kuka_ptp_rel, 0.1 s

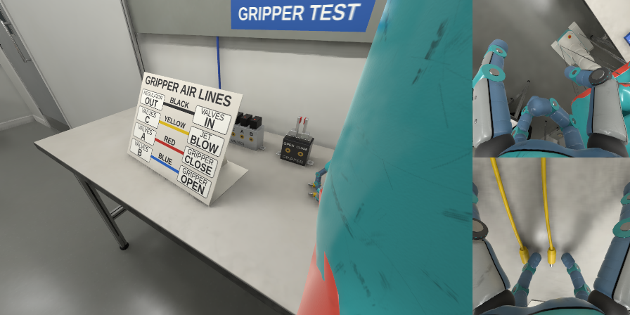R joints 21 92 -105 110 -10 -15 44, 112 -529 13, 14 4 -99, 47 88 10, 111, tips 0 -95 108, 95 0 109, 0 30 123, -30 0 123. L joints 113 32 -58 73 -69 115 -16, 414 47 606, 0 0 -100, 0 -100 0, 50, tips 0 32 123, 73 0 123, 0 -32 123, 17 0 79. Torso joints 659. Base. Head -57 35. Camera 123 -74 410, 44 -69 -58, -84 -54 0

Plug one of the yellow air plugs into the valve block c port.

R: PTP_REL {A1 0.00, A2 -0.14, A3 0.02, A4 -0.18, A5 0.03, A6 0.04, A7 0.01}
R: GRIP(112.1)
L: GRIP(49.4)
